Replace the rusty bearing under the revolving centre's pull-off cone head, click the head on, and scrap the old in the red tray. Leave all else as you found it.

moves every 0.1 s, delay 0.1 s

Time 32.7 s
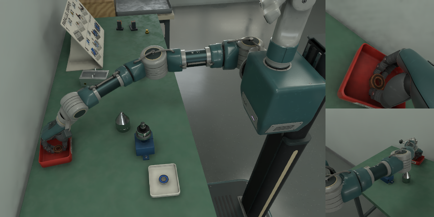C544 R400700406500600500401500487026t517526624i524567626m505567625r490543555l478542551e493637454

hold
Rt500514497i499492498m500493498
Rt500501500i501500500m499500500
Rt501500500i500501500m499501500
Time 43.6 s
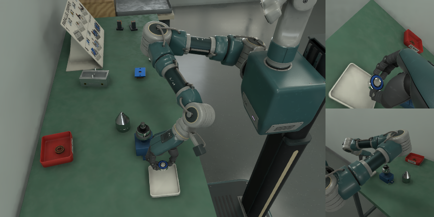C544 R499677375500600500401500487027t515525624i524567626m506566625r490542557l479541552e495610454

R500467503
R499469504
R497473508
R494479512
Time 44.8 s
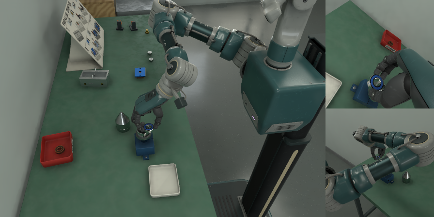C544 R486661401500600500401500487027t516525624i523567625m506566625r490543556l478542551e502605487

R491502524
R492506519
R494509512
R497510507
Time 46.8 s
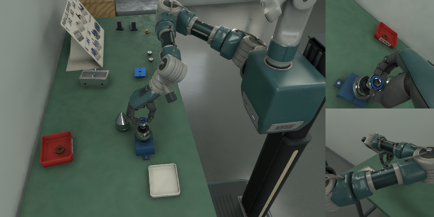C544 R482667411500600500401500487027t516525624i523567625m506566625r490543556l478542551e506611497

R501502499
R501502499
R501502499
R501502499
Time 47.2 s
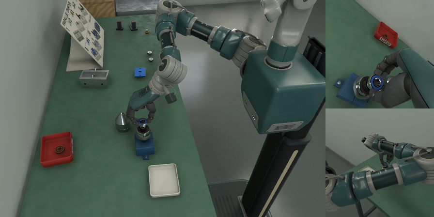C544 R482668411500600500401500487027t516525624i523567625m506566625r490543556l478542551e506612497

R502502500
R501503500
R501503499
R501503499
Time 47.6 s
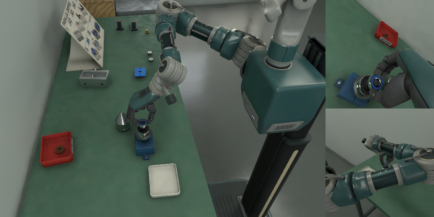C544 R482670411500600500401500487027t516525624i523567625m506566625r490543556l478542551e506613497

R502503499t501527491m500489496
R501503499
R501502499
R501502499e501498501
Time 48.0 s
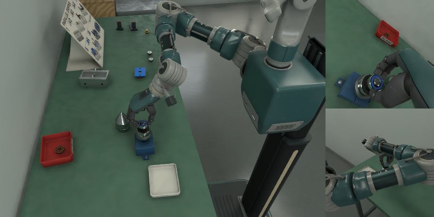C544 R482671411500600500401500487027t515525624i523567625m506567625r490543556l478542551e505613497

R502502500
R502501499
R502502499
Rt502530489i498482494m500486495
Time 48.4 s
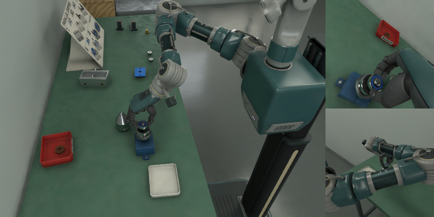C544 R482672411500600500401500487027t515525624i523567625m506567625r490543556l478542551e505613497

Rt503534487i498481494m500485494
R502502499t504537485i497479493m499483493
hold
Rt503528490i498484495m499487495
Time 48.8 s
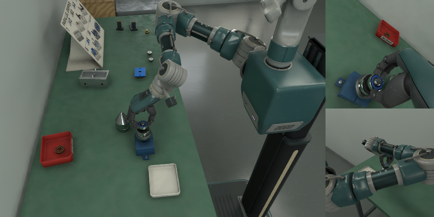C544 R482672411500600500401500487026t514526624i523567625m506566625r490543556l478542551e505613497

Rt501510498i500494499m501496499
Rt500499500i501500500m501500500
Rt500499500i500501500m501501500
Rt500498500i500502500m500502500
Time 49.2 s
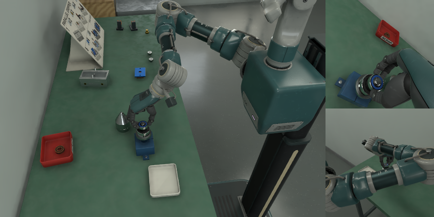C544 R482672411500600500401500487031t514523624i524569626m507569626r490543556l478542551e505613497

R502501499t500498500i500502500m500502500
Rt501495500i500505500m500505500r500499501l500499501
Rt501491500i500510500m500511499r500499502
Rt501487500i499514500m499514500r500498506l501498505
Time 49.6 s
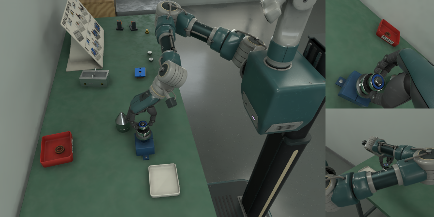C544 R482672411500600500401500487041t514519624i524575626m507574626r490542557l478541551e505613497

Rt501485500i499516500m499516500r500499505l500499503
Rt500484500i500516500m499516500l501499506
Rt500489500r500500502
Rr500500502l501499504
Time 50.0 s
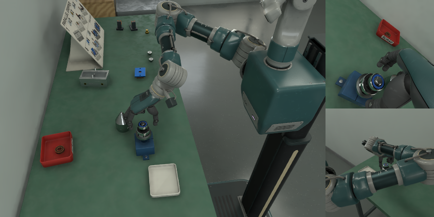C544 R482672411500600500401500487079t515500624i524594626m506594625r490541562l479540558e505613497

Rr500500502
Rr500500502
Rr500500502
hold
Rr500500501
hold
R501499499
R501495499
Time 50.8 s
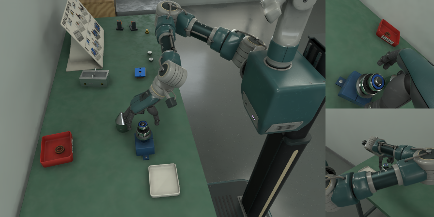C544 R482672411500600500401500487082t515498624i524596626m506596625r490541566l479539560e505613497

R502489499
R501482499
R500478501
R494479507
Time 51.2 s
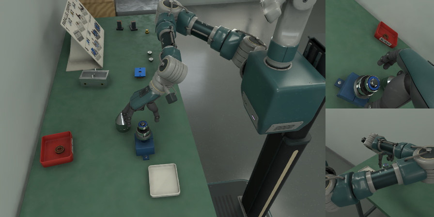C544 R482665411500600500401500487082t515498624i524596626m506596625r490541566l479539560e506610498

R487484514
R481491522
R478498526e516505524
R477502527
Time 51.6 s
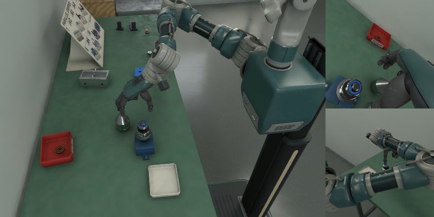C544 R473661422500600500401500487082t515498624i524596626m506596625r490541566l479539560e512610506

R477503526
R478509524
R480516522
R483523519
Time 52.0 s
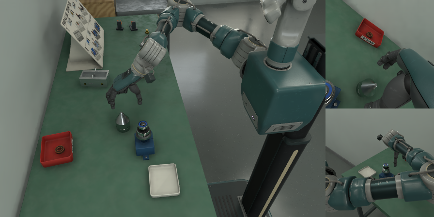C544 R464665431500600500401500487082t515498624i524596626m506596625r490541566l479539560e517615513

R487528515e506512510
R493532509
R498534504
R501532502
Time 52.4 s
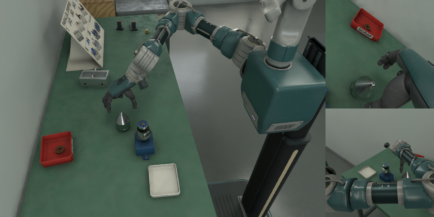C544 R460679436500600500401500487082t515498624i524596626m506596625r490541566l479539560e518621515

R502527501
R502520500
R501514499
R500507499
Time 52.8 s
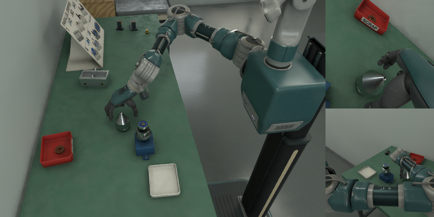C544 R460688436500600500401500487082t515498624i524596626m506596625r490541566l479539560e517625515

R501502499
hold
hold
R499501500
R498504500
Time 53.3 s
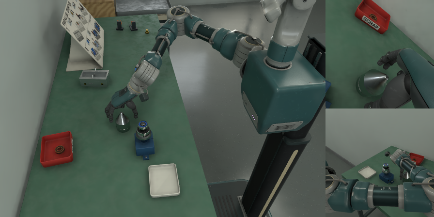C544 R460689437500600500401500487082t515498624i524596626m506596625r490541566l479539560e517626515

R497507501e500501500
R497508501
R499509500
R500510500
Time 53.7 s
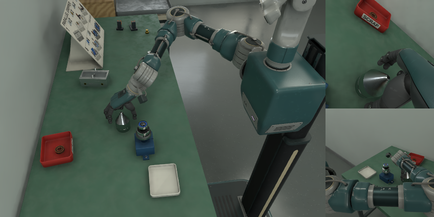C544 R458693437500600500401500487082t515498624i524596626m506596625r490541566l479539560e517627515

R500509500
R500507499
hold
hold
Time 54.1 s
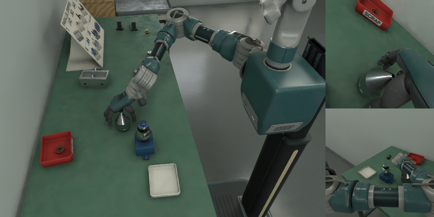C544 R458696437500600500401500487082t515498624i524596626m506596625r490541566l479539560e516628514

hold
R503499498t500505500i500497500m500495500
R504499497
R504499497t500505500i500497500m500495500
